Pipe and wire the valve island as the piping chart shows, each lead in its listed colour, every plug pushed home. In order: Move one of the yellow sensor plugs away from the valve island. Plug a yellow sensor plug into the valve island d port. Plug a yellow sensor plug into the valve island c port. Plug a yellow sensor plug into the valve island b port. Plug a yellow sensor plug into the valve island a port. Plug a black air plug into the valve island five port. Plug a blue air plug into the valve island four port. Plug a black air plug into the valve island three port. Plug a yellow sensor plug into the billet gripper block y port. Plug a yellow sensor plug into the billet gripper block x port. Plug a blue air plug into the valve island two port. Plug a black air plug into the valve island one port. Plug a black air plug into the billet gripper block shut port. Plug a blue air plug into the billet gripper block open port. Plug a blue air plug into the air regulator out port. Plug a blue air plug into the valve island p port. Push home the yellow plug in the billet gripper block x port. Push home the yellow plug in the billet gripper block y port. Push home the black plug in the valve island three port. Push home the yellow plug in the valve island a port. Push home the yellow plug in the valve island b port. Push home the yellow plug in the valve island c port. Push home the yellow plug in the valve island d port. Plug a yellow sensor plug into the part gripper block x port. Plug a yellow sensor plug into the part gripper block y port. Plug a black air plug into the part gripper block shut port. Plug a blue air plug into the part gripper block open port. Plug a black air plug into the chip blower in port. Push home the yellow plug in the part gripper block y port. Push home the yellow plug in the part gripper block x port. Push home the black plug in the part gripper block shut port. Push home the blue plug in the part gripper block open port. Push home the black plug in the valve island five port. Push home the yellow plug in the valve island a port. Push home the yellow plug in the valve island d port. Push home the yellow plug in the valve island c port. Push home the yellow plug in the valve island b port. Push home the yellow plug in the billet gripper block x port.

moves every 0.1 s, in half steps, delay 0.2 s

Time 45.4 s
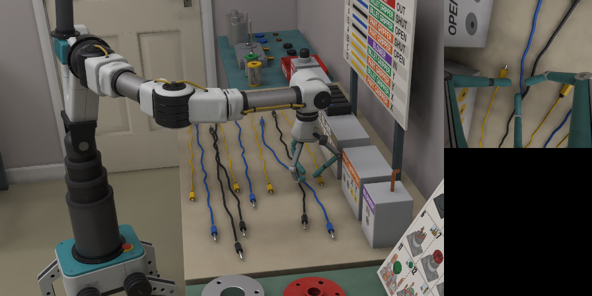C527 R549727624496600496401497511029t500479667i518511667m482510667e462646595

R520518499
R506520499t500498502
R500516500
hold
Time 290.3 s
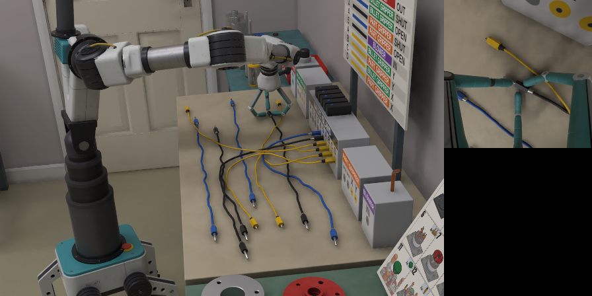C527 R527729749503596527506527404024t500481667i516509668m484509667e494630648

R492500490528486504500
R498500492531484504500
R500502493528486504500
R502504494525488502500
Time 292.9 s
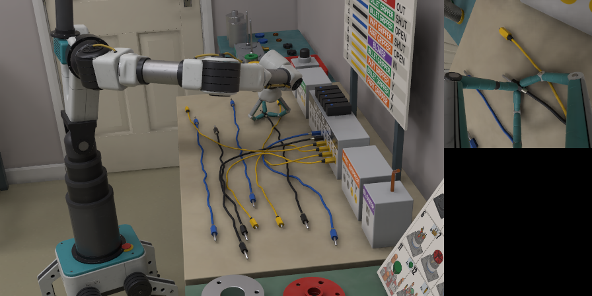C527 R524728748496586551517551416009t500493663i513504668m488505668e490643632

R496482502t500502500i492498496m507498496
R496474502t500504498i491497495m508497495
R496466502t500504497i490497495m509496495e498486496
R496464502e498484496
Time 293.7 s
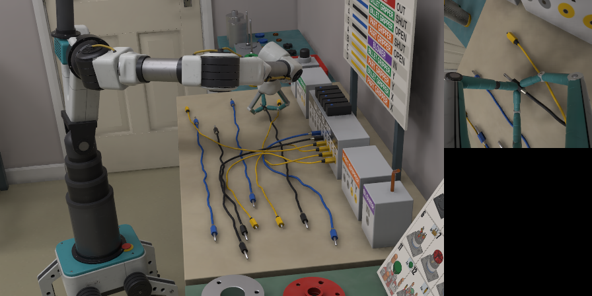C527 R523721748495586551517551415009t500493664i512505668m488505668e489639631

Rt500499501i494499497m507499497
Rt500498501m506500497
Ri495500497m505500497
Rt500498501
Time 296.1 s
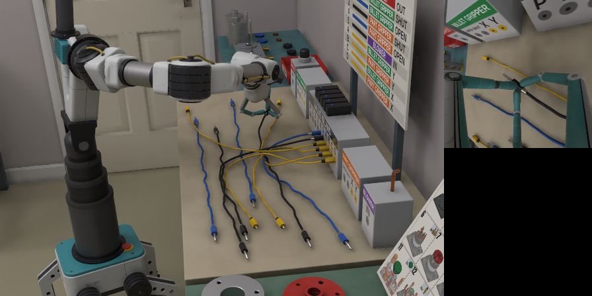C527 R528714723530581550465558427010t500491665i512504668m488505668e471635605

R511488459491538489500
R514488461487538487500
R514486464486536486500
R516484465486536486500t500500501
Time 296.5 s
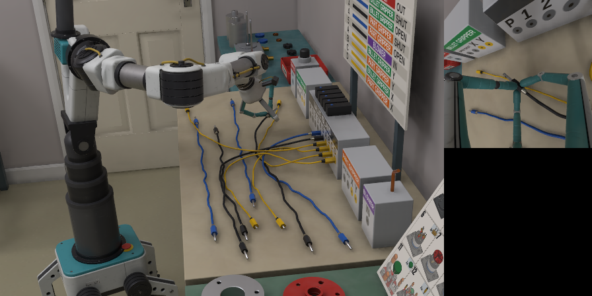C527 R531713714544580540452559435009t500492664i512504668m488504668e467635600

R517486463484536484500
R517488463484536484500m505499498
R517492463484536484500i495499497
R518494462483536486500t500499500m505500498
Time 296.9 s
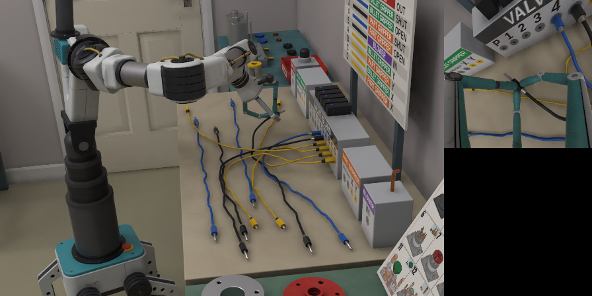C527 R535711706558578522444558441009t500492665i512504668m488504668e468633602

R517500461481538489500i496499498m504500498e536482543
R518504462479538491500e540478548
R517506463481538492500m505500498e541480554
R517506463481536492500i494499497m507499497e538482554
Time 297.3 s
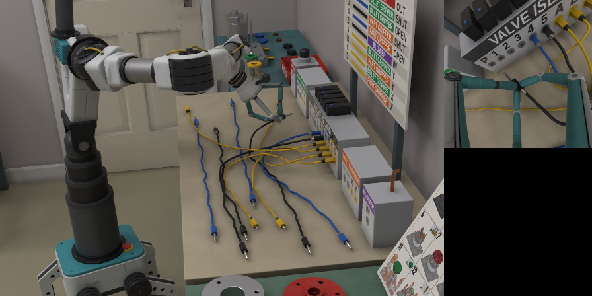C527 R540710697566575500436557448010t500491665i512504668m488504668e473630608

R517510463481534492500t500501500m507499496
R521508466481534492500i493498496
R522512471483530493500
R527514477487524494500i493498497
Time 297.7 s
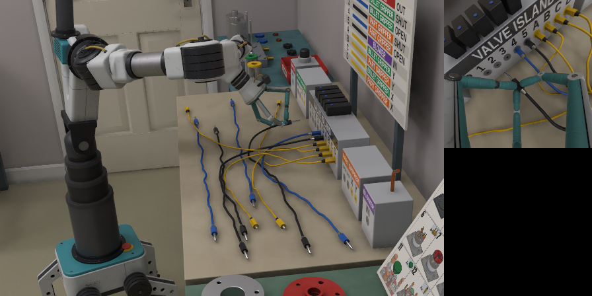C527 R544712689567571478428555457010t500492665i512505668m488504668e480627617

R535516487491514496500i494499497m507500497
R533516493495508497500
R527514499m506500497
R518510502t500499500
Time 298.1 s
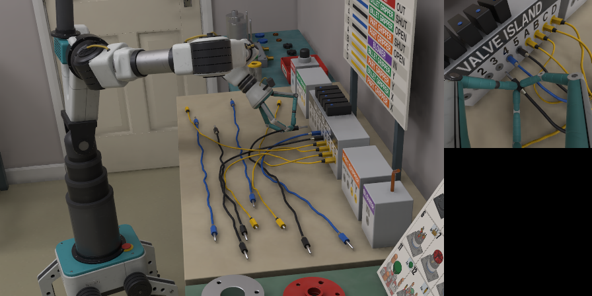C527 R549714684566566464425554462010t500492665i512505668m488504668e485627626

R511504502
Rt500499501
Rt500501500m507499497
Rt500502499i492498496m508499496
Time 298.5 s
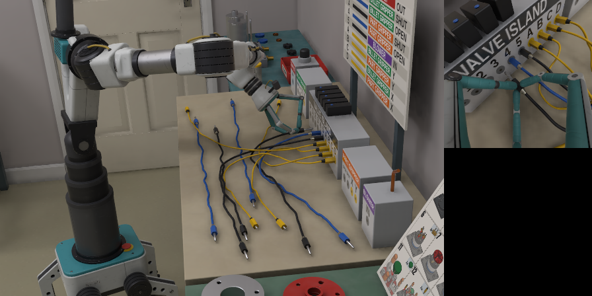C527 R553716684566566463425554463010t500491665i512505668m487504668e486628628

Rt500502499
Ri493498497
hold
Rt500500501
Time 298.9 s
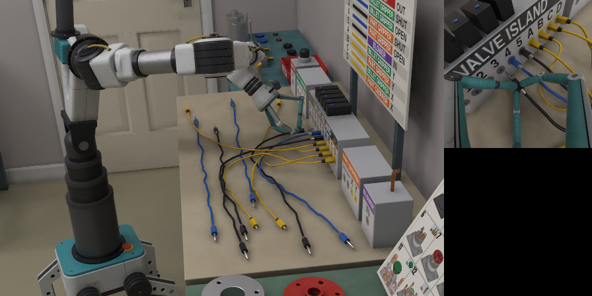C527 R553716684566566463425554463010t500492665i512505668m487504668e486629628

Rt500499501m507500497
Ri494499497
R501498503m506500497
R504500505t500499501
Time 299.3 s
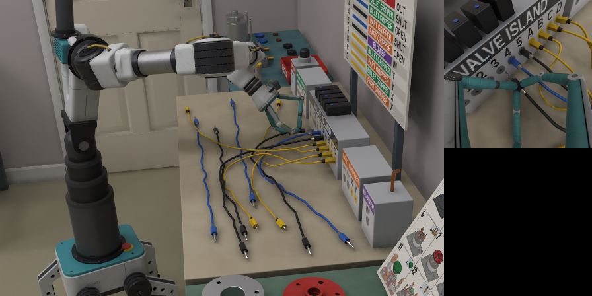C527 R553716684566566463425554463010t500492665i512505668m487504668e486629628

R510500507
R515502510
R516500508
R516498506
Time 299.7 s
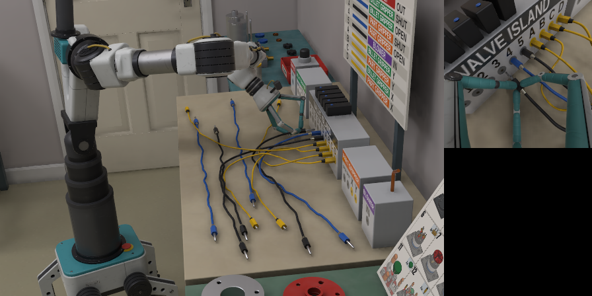C527 R554717684566566463425554463010t500491666i512505668m487504668e487629629

R513496502498496499500
R513494502497492498500
R514492500493490496500t500501499
R512490501492486494500i494498497m507499497e497492498
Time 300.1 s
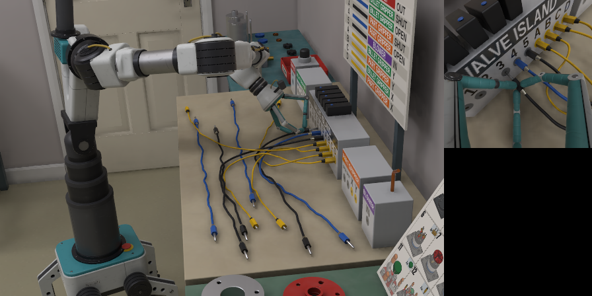C527 R557717685566566464425554462011t500491666i511506668m487504668e487629630

R509490501493488496500e497490498
R507492500495490497500t500501500i493497497m508498497e496494495
R506496502497494498500m508498496e499504494
Rt500497503i498499500m503501500
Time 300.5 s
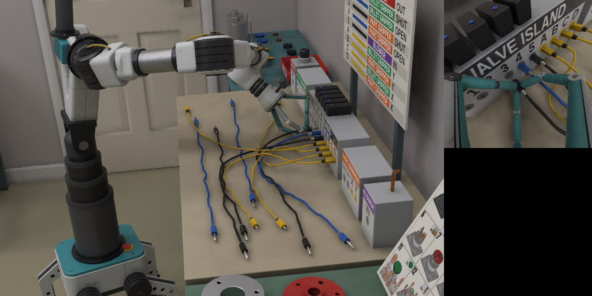C527 R560716685570562466430554454010t500492665i511506668m487505668e487628630

R502496501m504501500
Ri497499500
Rm505500499
hold
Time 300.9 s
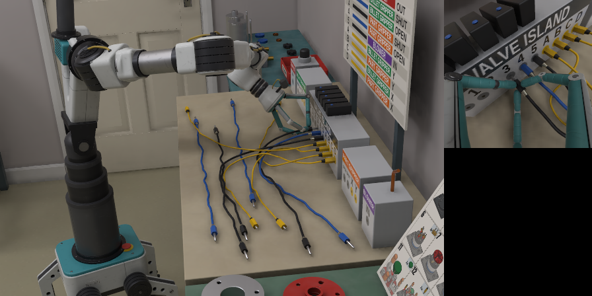C527 R561716685571562467431554452012t500489668i512506668m488506668e487628629

Ri495498498m506499498
hold
R500498500499498497500m507499498
R500498500499496494500t500502500i496499498m504500498
R502498501499494490500t500505500i498499499m502500499
R502496501502494487500t500506500
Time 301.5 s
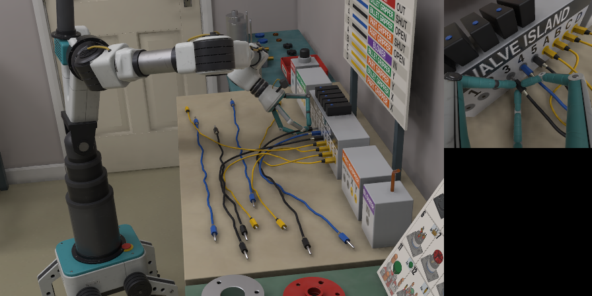C527 R561715685572561467431555452013t500489668i512507669m488506668e487628629

R503496502502494487500t500505500m501500500
R506496502501496491500t500502498i496498497m504498498
R511498502t500508493i486492491m513492491
R513498502t500514488i478488484m522488484
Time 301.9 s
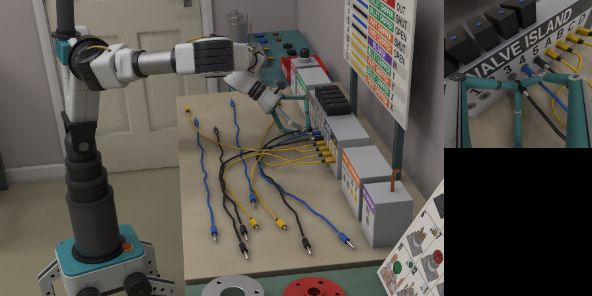C527 R561715686577557470437559450010t500494668i512507669m487507668e486629628

R515496503t500516488i474486481m526486481
R516496501t500513492i474485481
R518496502t500509497m527486480
R518496502t500505501i474484480m528486479
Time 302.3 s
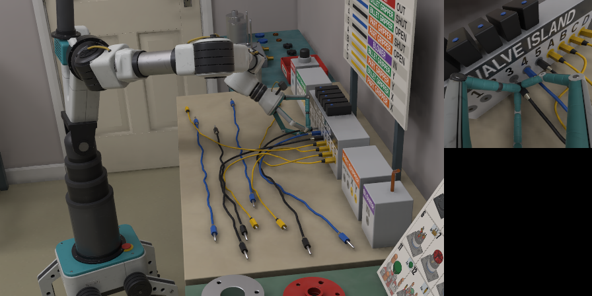C527 R563715686578555470438560450006t500500661i512508668m487507668e486629628

R518496502t500503503
R518496502t500501505m528486479
R518496502
Rt500506498i475484482m525485482
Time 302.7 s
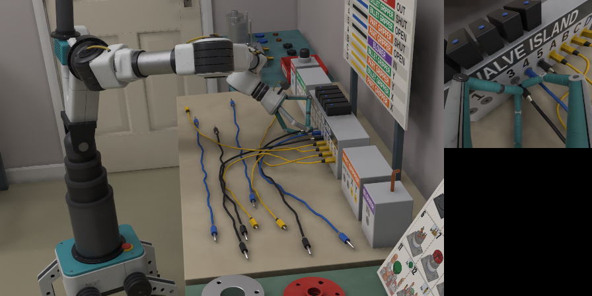C527 R565715686577556470438560450010t500504657i512508668m487507668e487629628

hold
hold
R509498501t500504499i484490490m516491490
R503496502t500500501i497498499m503499499
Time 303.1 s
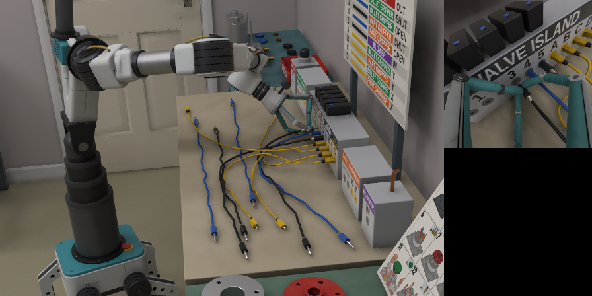C527 R565714686577556470438560450010t500505657i512509668m487507668e487629629

R496496502t500498502i500501500m500501500
R490498501502500497500t500497502i501501500m499502500
R481498499505502496500t500496502i502501500m498502500
R475500498509504494500t500496500i503502500m497502500
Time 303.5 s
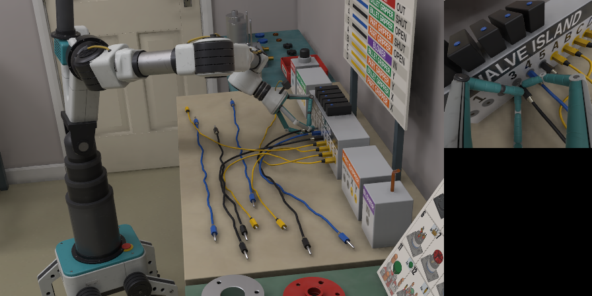C527 R566714686578556470438560450010t500505656i512509669m487507669e487629629

R475500498512506493500t500489504i504502500m496503500e495504489
R478500497512506493500t500491505i501500499m500500499
R484498499508506496500t500492506i498498499m503498499
R488500499t500495505i496497499m505497499
